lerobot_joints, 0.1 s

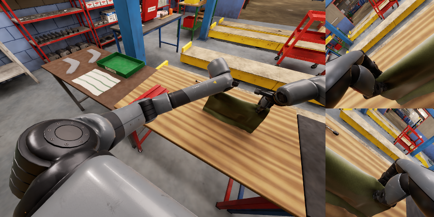R joints 74 55 -73 73 -117 55 -132, 708 -173 159, 2 -1 -100, 100 -9 2, 2, tips 17 33 124, 24 51 125, 6 51 125, -13 48 121. L joints 52 18 -37 75 22 -75 41, 722 50 160, 2 0 -100, -100 9 -2, 1, tips 17 -32 124, 24 -50 125, 6 -48 124, -14 -43 57. Torso joints 750. Base. Camera 117 40 621, 55 34 -76, 52 -85 0
{"right_j1.pos": 74.3, "right_j2.pos": 54.8, "right_j3.pos": -73.0, "right_j4.pos": 73.1, "right_j5.pos": -117.3, "right_j6.pos": 55.4, "right_j7.pos": -132.0, "right_grip.pos": 2, "right_thumb_x.pos": 17.0, "right_thumb_y.pos": 32.6, "right_thumb_z.pos": 123.7, "right_index_x.pos": 23.8, "right_index_y.pos": 50.7, "right_index_z.pos": 125.0, "right_middle_x.pos": 5.6, "right_middle_y.pos": 51.2, "right_middle_z.pos": 124.9, "right_ring_x.pos": -12.6, "right_ring_y.pos": 48.0, "right_ring_z.pos": 121.3, "left_j1.pos": 51.8, "left_j2.pos": 18.3, "left_j3.pos": -37.5, "left_j4.pos": 75.5, "left_j5.pos": 22.1, "left_j6.pos": -74.9, "left_j7.pos": 40.5, "left_grip.pos": 1, "left_thumb_x.pos": 17.2, "left_thumb_y.pos": -31.5, "left_thumb_z.pos": 123.7, "left_index_x.pos": 23.7, "left_index_y.pos": -50.1, "left_index_z.pos": 124.8, "left_middle_x.pos": 5.6, "left_middle_y.pos": -48.2, "left_middle_z.pos": 124.3, "left_ring_x.pos": -13.5, "left_ring_y.pos": -42.6, "left_ring_z.pos": 56.9, "t1.pos": 749.7, "forward.pos": 0.0, "left.pos": 0.0, "turn_left.pos": 0.0}

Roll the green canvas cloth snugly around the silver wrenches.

{"right_j1.pos": 73.6, "right_j2.pos": 56.0, "right_j3.pos": -73.1, "right_j4.pos": 75.5, "right_j5.pos": -117.6, "right_j6.pos": 55.3, "right_j7.pos": -130.6, "right_grip.pos": 0, "right_thumb_x.pos": 21.1, "right_thumb_y.pos": 64.5, "right_thumb_z.pos": 110.0, "right_index_x.pos": 21.7, "right_index_y.pos": 29.6, "right_index_z.pos": 114.7, "right_middle_x.pos": 5.6, "right_middle_y.pos": 40.7, "right_middle_z.pos": 119.4, "right_ring_x.pos": -13.1, "right_ring_y.pos": 47.7, "right_ring_z.pos": 121.2, "left_j1.pos": 49.8, "left_j2.pos": 18.8, "left_j3.pos": -37.6, "left_j4.pos": 78.3, "left_j5.pos": 21.2, "left_j6.pos": -75.7, "left_j7.pos": 41.2, "left_grip.pos": 0, "left_thumb_x.pos": 20.3, "left_thumb_y.pos": -63.7, "left_thumb_z.pos": 110.1, "left_index_x.pos": 22.6, "left_index_y.pos": -32.2, "left_index_z.pos": 116.5, "left_middle_x.pos": 5.6, "left_middle_y.pos": -34.0, "left_middle_z.pos": 115.6, "left_ring_x.pos": -13.4, "left_ring_y.pos": -42.6, "left_ring_z.pos": 56.8, "t1.pos": 749.8, "forward.pos": 0.0, "left.pos": 0.0, "turn_left.pos": 0.0}
